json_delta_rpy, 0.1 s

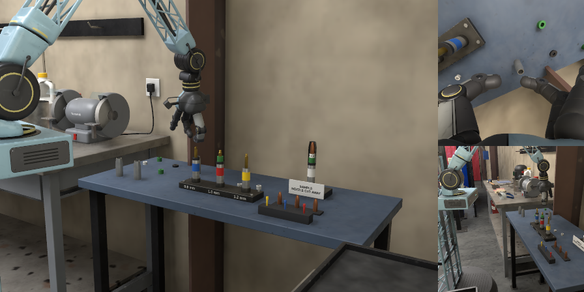R 708 51 140, 12 8 -99, 30 95 12, 33, tips 0 -29 157, 30 125 157, 0 27 160, -30 124 157. Camera -339 -1160 449, 68 70 -20, 72 -69 0

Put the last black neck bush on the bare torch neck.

{"arm": {"position": {"x": 2.7, "y": 10.0, "z": -1.9}, "rotation": {"roll": -0.7, "pitch": -1.6, "yaw": 7.7}}}
